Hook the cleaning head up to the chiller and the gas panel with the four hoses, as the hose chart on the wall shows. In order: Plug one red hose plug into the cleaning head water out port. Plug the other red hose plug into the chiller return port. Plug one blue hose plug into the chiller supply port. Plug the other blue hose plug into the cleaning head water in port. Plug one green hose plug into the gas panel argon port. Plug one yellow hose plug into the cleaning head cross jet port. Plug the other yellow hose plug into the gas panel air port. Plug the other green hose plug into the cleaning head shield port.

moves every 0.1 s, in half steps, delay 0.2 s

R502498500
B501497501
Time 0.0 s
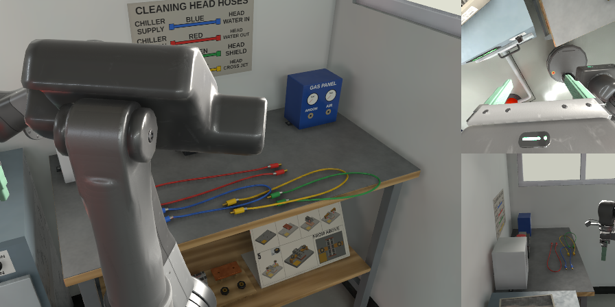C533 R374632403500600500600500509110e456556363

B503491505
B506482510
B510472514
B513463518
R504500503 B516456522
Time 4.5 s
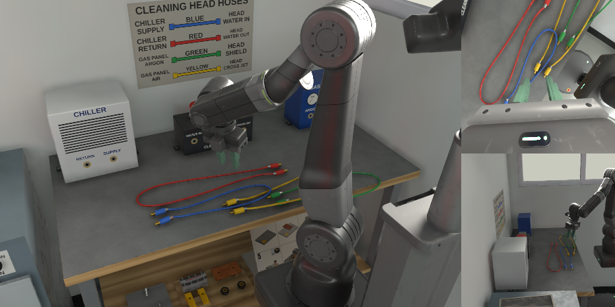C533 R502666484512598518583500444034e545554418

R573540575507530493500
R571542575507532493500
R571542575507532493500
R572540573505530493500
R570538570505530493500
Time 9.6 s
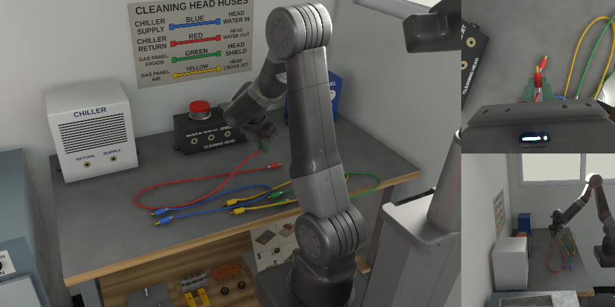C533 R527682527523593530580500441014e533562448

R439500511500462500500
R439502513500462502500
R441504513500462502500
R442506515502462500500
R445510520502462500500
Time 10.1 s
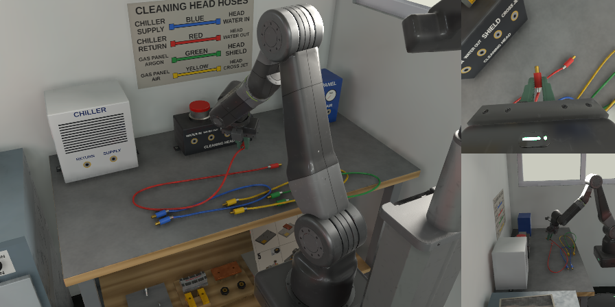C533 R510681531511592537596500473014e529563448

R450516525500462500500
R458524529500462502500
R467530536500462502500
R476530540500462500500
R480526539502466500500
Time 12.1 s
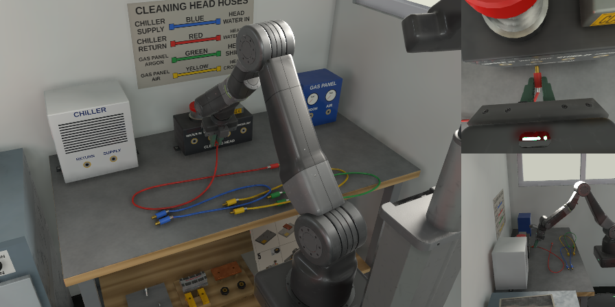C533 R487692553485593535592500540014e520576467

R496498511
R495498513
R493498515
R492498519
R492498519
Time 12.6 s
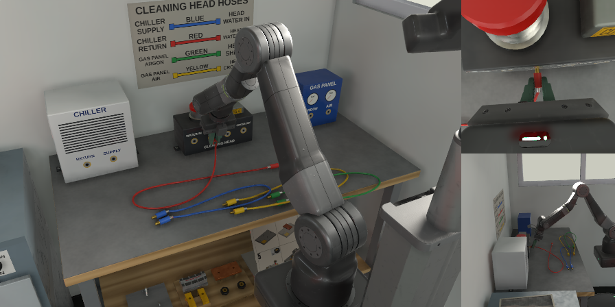C533 R486692556485593534592500540014e519577469

R490498522
R490498522
R493498513
R497498506
R501498496
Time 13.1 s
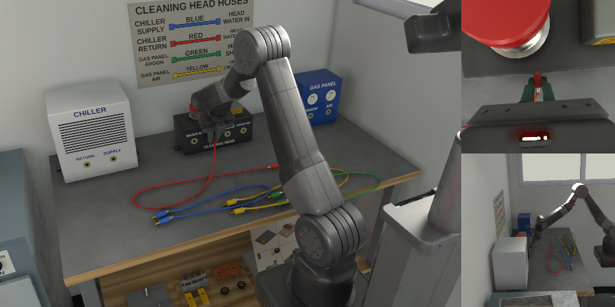C533 R485692557486593533592500540014e518579470

R503498494
hold
hold
R501498496500500500519
R500498498
R500498500
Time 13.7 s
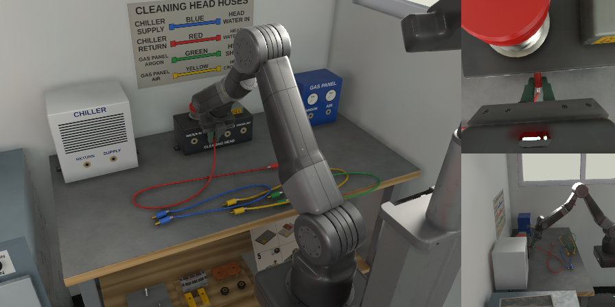C533 R485692557485593535592500540014e518578470

hold
hold
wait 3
R503486493
R507472487
R512464482
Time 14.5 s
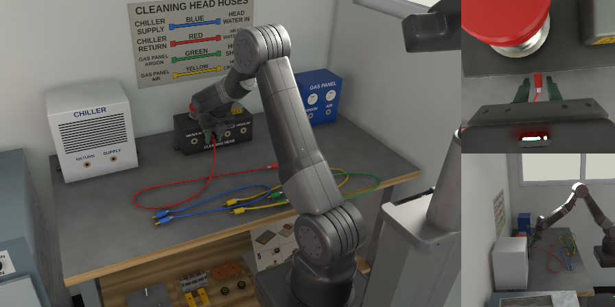C533 R485692557485593534592500540033e518578470

R514466480500502500500
R517468477500514500500
R519470475500526500500
R524476472500534500500
R528482471500536500500
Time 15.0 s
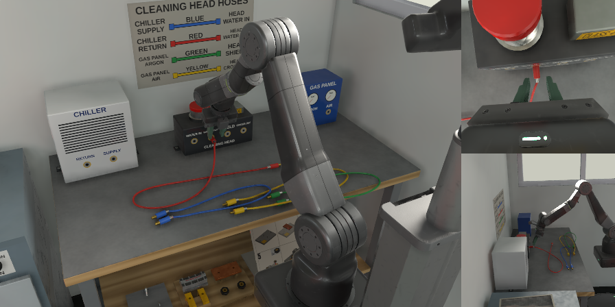C533 R488684553486593535593500536033e522573463

R532486471500536500500
R535490474500538500500
R539492477500538500500
R541494479500538500500
R544496484500538500500
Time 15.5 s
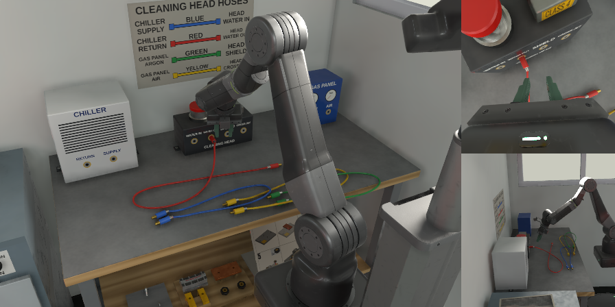C533 R496679546499593538600500503033e524568457

R543498486500538500500
R545500486500536500500
R545500488500536500500
R545500490500538500500
R545502490500538500500
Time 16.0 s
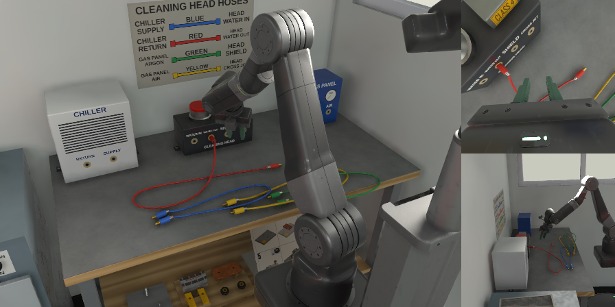C533 R507678542512593536595500468033e527566454

R545504488500538500500
R545506488500538500500
R543508488498536498500
R543508488498536500500
R541510487500538500500
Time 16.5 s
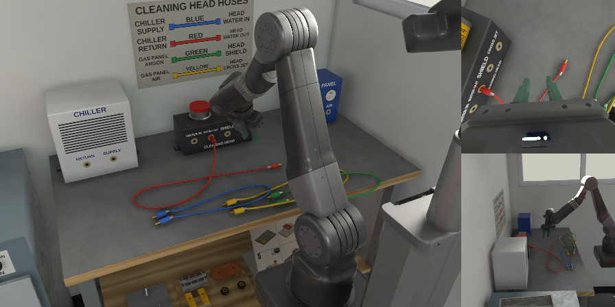C533 R519680539523593529577501437033e529566456

R541512487500538500500
R539516487500536500500
R537518487500536500500
R534522484500534498500
R532524484500528498500
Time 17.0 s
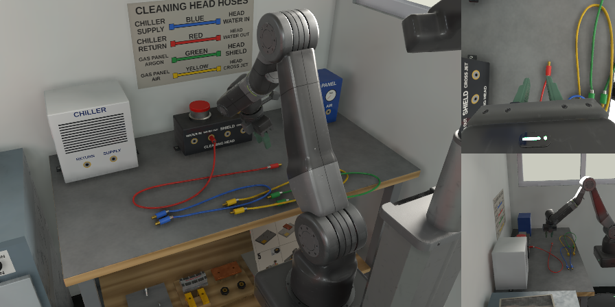C533 R530683537532593519551500414033e530568459

R525520486500520500500
R516514491500514500500
R509508494
R503504496500502500500
R500500498
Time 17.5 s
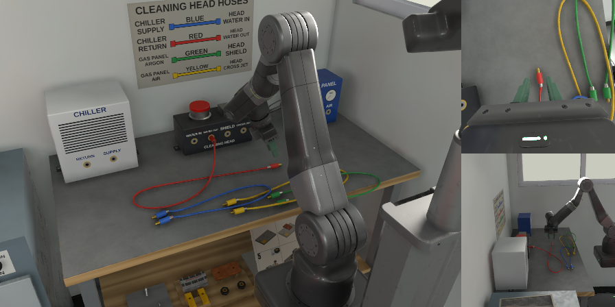C533 R538689533536593511529500404033e531570463

hold
R500502498500498500500
R498518498500492500500
R496534497502486500500
R498542498502486500500
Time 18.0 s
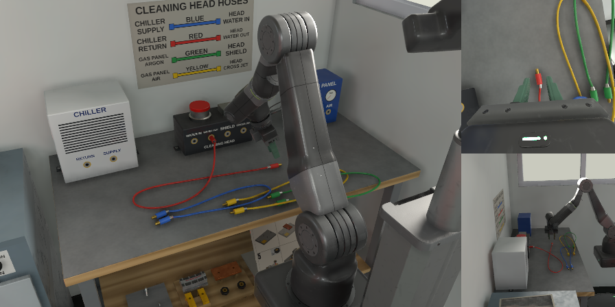C533 R538690533536593511530500404033e531570464

R498542498500488500500
R498536498
R498528498
R501518496
R500508498
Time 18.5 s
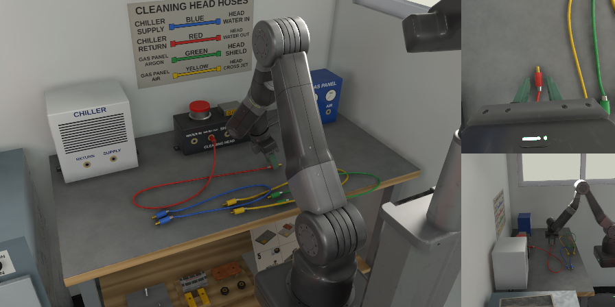C533 R537701533535593514539500408033e528574469

R502502498
hold
hold
R500498498500500500466
hold
hold
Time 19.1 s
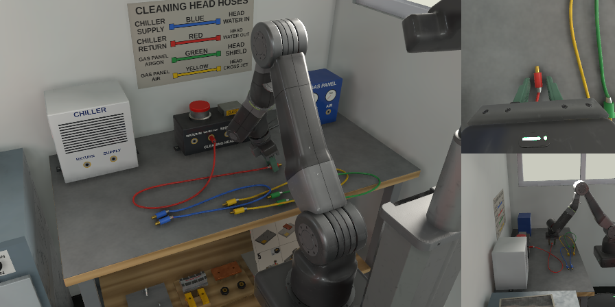C533 R537703533535593514538500408033e527575471

hold
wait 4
R498486498
R493468497500498500500
R479450492502488500500
R463442489502478500500
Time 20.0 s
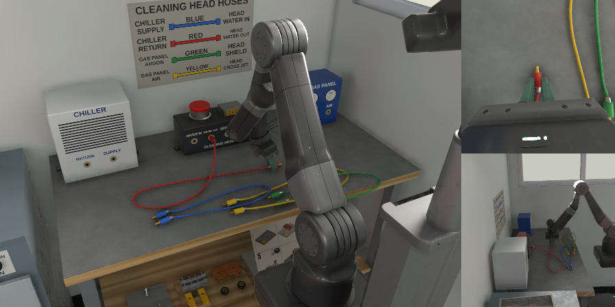C533 R537702533535593514539500408014e527575470

R440440483500474500500
R419446476500474498500
R406458472500472498500
R402468469500472500500
R402476469500474500500
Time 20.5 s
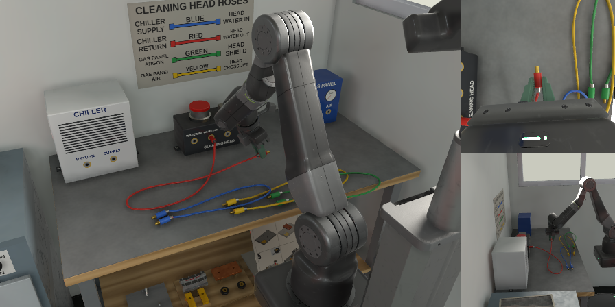C533 R524688529532592521555500416014e527568457

R400482471500474500500
R398486470500472500500
R398488468500472500500
R398490468502474500500
R398494468502474500500
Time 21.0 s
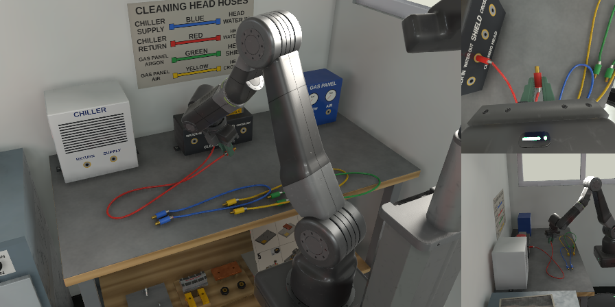C533 R497682521527592529575500433014e519566447

R398496468500472502500
R398496468500472502500
R398498468502474500500
R398498470502474500500
R398500470500472502500
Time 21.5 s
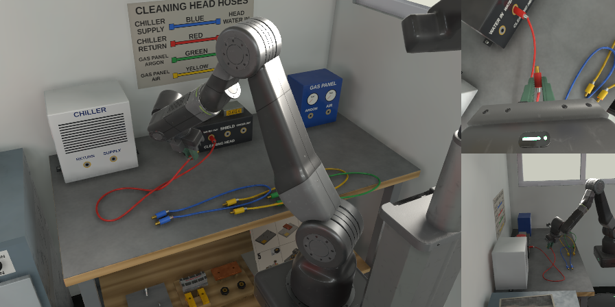C533 R468680513519591536589500455014e508569442

R398500470500472502500
R398500470502474500500
R396500470502474500500
R396502470502472502500
R397502472502472502500
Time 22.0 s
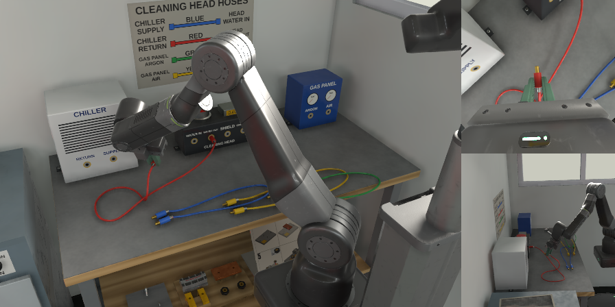C533 R440680505510591541598499478014e496575438

R397502474502474502500
R397506476500474502500
R396510480500472502500
R400516491502472502500
R424528516502474502500
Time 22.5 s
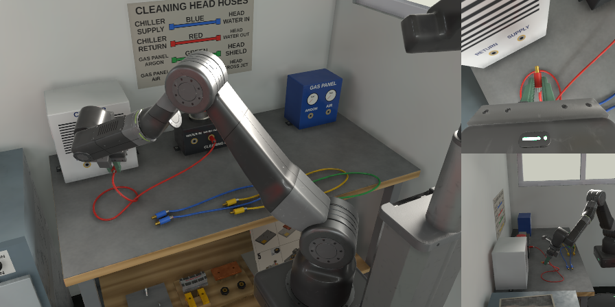C533 R411682497499590543600500504014e483585435

R452538540502474502500
R471532547502472502500
R480518541502474502500
R488508528502480502500
R493504517502486500500
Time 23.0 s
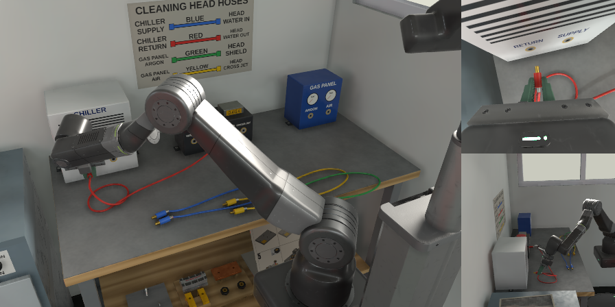C533 R392690503487590542596500529014e473597439

hold
R502498502
R504496501500500502500
hold
hold
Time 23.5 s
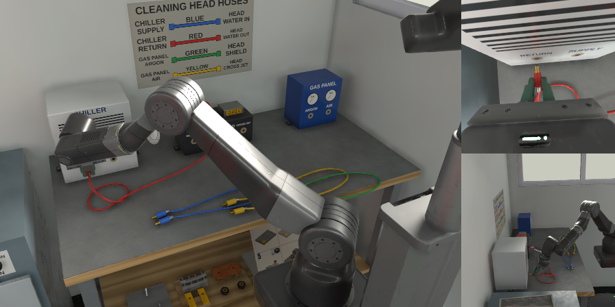C533 R390691507483590541592499540014e472599442

hold
hold
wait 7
R501498504498500500500
R500500508
R498500512
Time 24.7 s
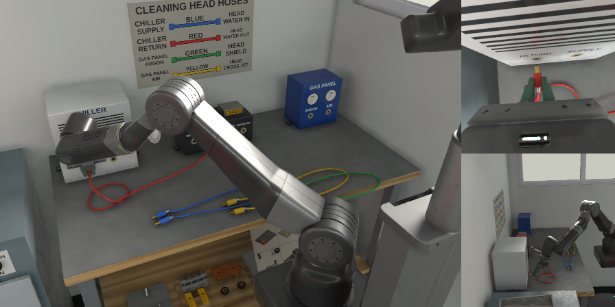C533 R390691508482590541592500540014e472599442

R495498513
R496498511
R498498510
R498496512
R495496513
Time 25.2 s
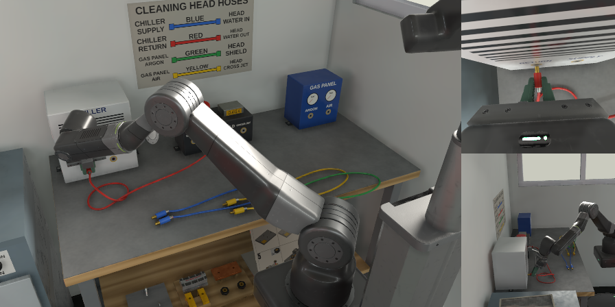C533 R389691511483590540592500540014e471602444

R495496517
R494496519
R494496521
R494498523
R492498521
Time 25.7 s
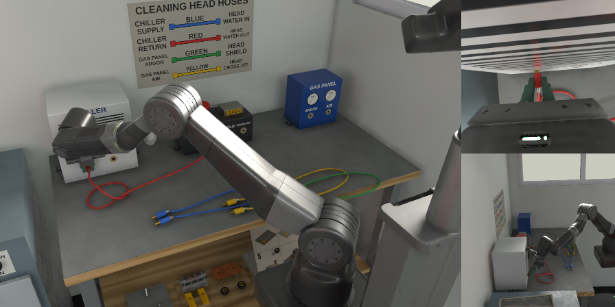C533 R387691513483591539592500540014e470604445

hold
R501498504
R505498495
hold
R507496495500500500500
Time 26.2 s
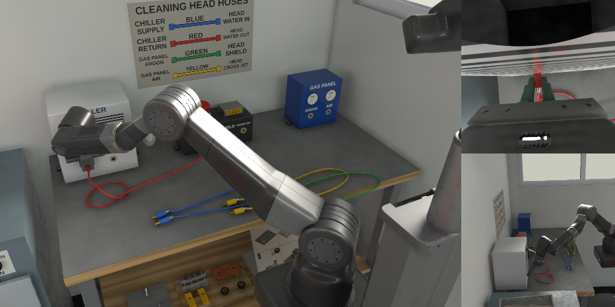C533 R387691515483591539592500540014e470605446

hold
hold
R504496499500502500520
hold
R504496499
hold
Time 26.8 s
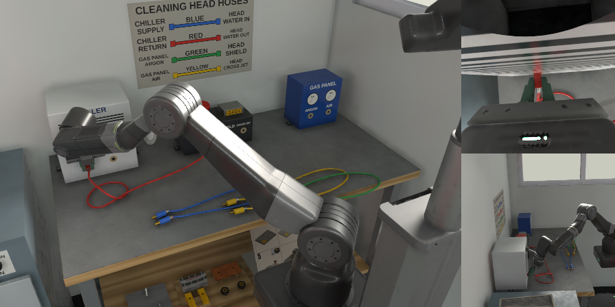C533 R387691515482590539591500540014e470604446

hold
R502498500
hold
hold
hold
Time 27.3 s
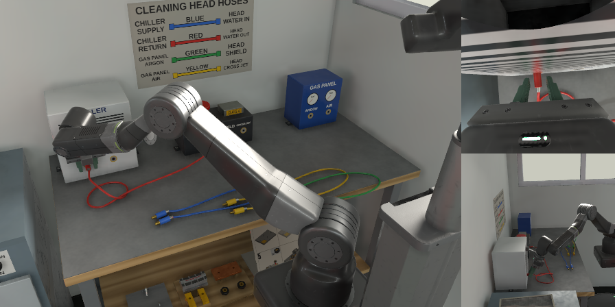C533 R387691514483590539592500540034e470604446

R505484493
R509470487
R514458478
R519458473500498500500
R524460468500486500500
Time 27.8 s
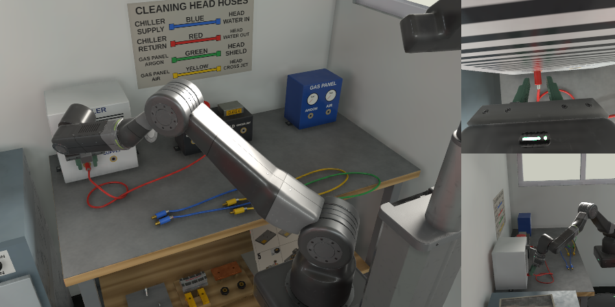C533 R388687513483590540592500540034e471602445

R528468462500474500500
R534476460498468500500
R538484460498464500500
R543488465498464498500
R545492468498464498500
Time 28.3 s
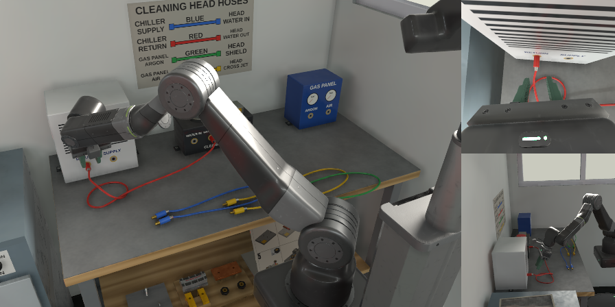C533 R395679504475590535582500557034e480589440

R547496468498464500500
R548496471500464500500
R550496471500464498500
R552498471498464498500
R552500473498464500500
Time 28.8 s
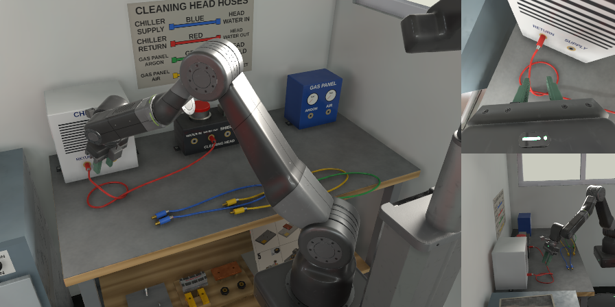C533 R407678495466591524558500582034e492578437

R552500473498466500500
R552502473498466498500
R552502475500464498500
R552504475500464498500
R552504473498464498500
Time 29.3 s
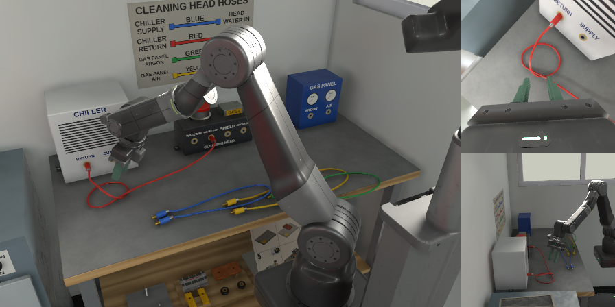C533 R421679488461591511528500596034e502570436

R552506473498464498500
R552508473500464498500
R552510473500464498500
R552514473500464498500
R552516473500464498500
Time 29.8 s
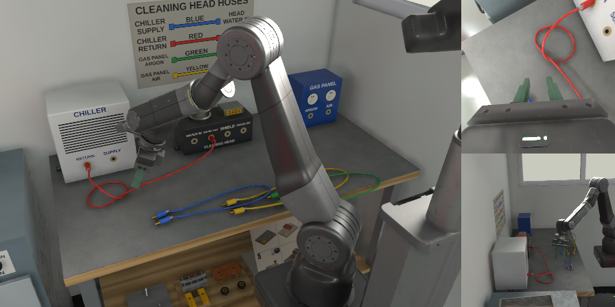C533 R434681481461592498494500600034e510566436

R550518473500464498500
R548522472500466498500
R543524476500472498500
R534520482498480498500
R523514486498486500500
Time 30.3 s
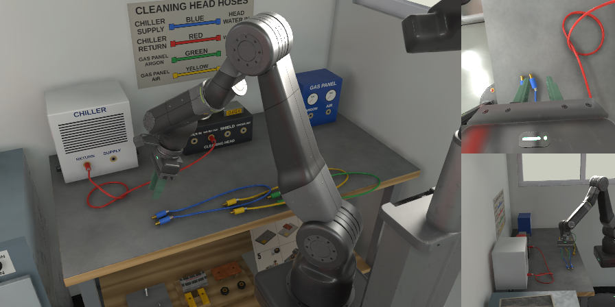C533 R447686474465593486462499593034e514565436

R512508492500492500500
hold
hold
hold
R502518500500492500486
R500538500500484500500
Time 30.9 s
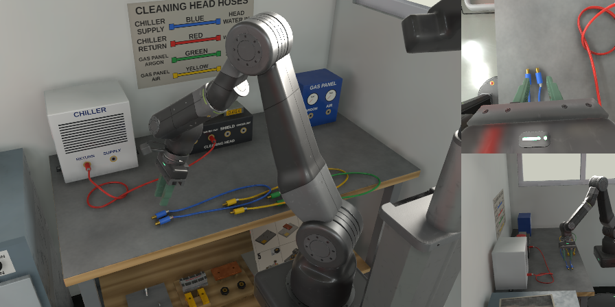C533 R451689472467593483454500589034e514565437

R500546502500484500500
R500544500500488500500
R502536498
R502528498500498500500
R502518498
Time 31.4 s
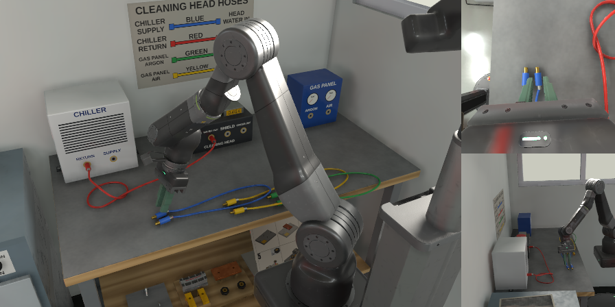C533 R451698472469593479445500583020e508569442

R502508500
hold
hold
R502498498500500500480
hold
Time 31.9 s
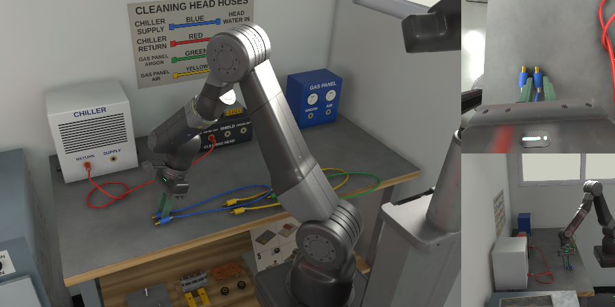C533 R451703472469593479444500583020e505572444

hold
hold
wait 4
R502484500
R500468500500502500500
R499454506500514500500
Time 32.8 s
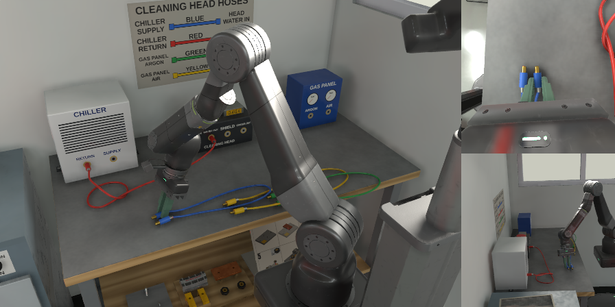C533 R451703472469593479444501583014e505572444

R496446511502526500500
R492446519502532500500
R487448526500534500500
R483452533500536502500
R482458539500536502500
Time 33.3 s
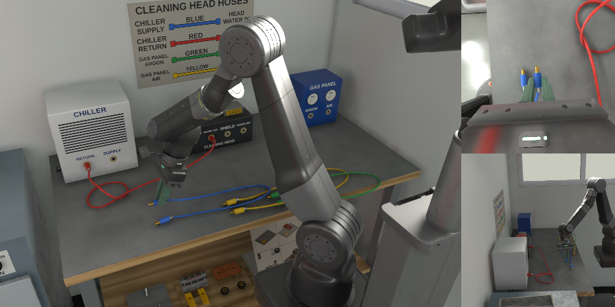C533 R449691475466593485458500591014e512566439

R482464543500536500500
R479472547500536500500
R476476550502534500500
R476480550502534500500
R476484550500536500500
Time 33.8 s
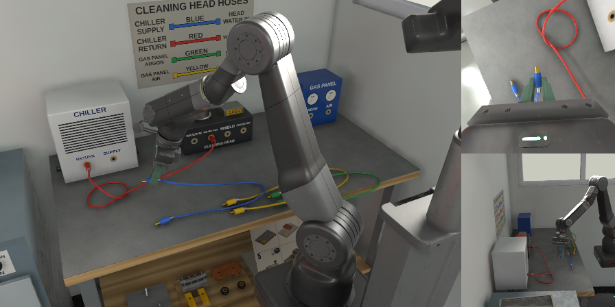C533 R444681486463593496491501600014e515565438

R474484550500536500500
R470486549502536500500
R467488547502536502500
R462492540502536502500
R459496533500536500500
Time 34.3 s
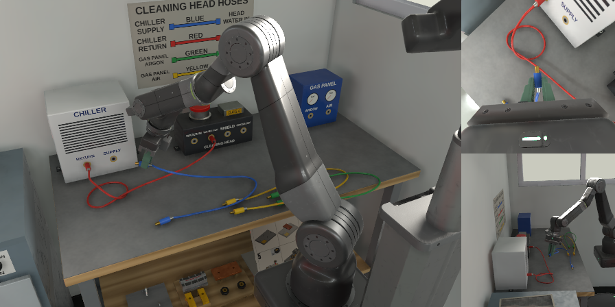C533 R436677500464593509524500597014e510568441

R454500520500536500500
R450506505502536500500
R451514493502536500500
R454518487500534502500
R459528492500534502500
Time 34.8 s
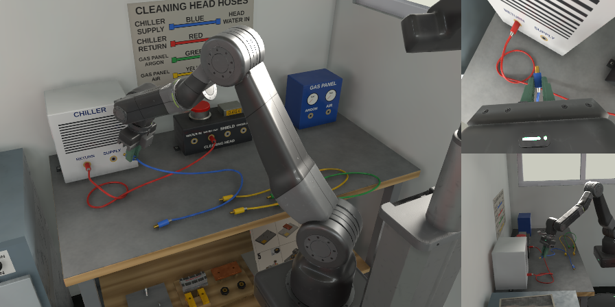C533 R424677507469593521555500583014e501573442

R465534501502536502500
R477540514502536500500
R485538528500536500500
R489532537500532502500
R491522537500528502500
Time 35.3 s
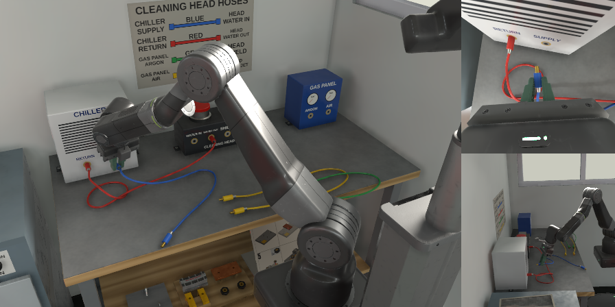C533 R413686507478593531579499561014e489582442

R495512528500522500500
R497504518502514500500
R499498508502506500500
R502498500500502500500
R502498498
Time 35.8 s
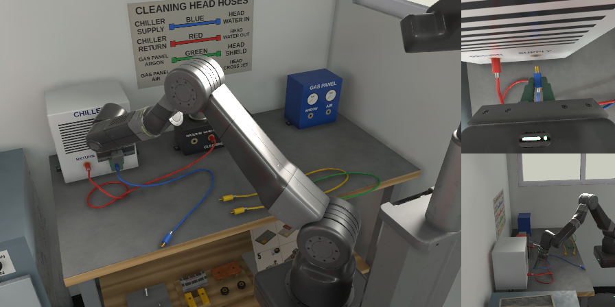C533 R410691515485592535591500541014e482590447

hold
hold
hold
hold
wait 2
R499496506
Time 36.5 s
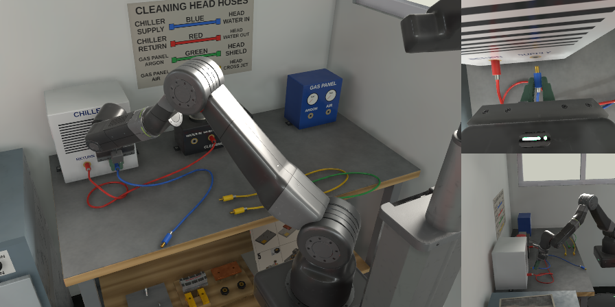C533 R410692515485593535592499540014e482590447

R496496511500500502500
R495498513
R495498513
R496496511
R498496512
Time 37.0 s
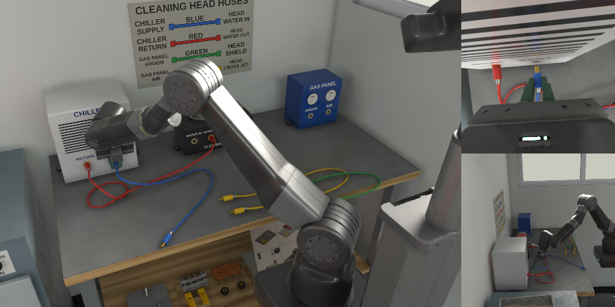C533 R408691518485593535592500540014e481591448

R498498512
R497498514
R495498515
R494498519
R494498519
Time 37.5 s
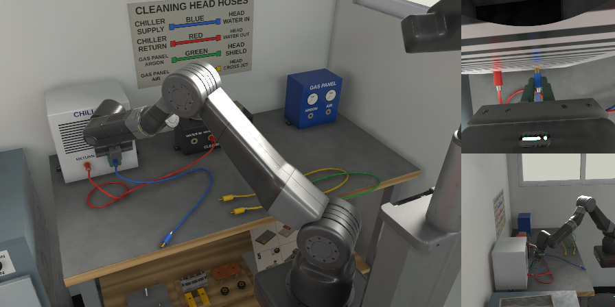C533 R407691521485593534591500540014e480594450

R494498521
R492498521
R495498515
R499498504
R505498495
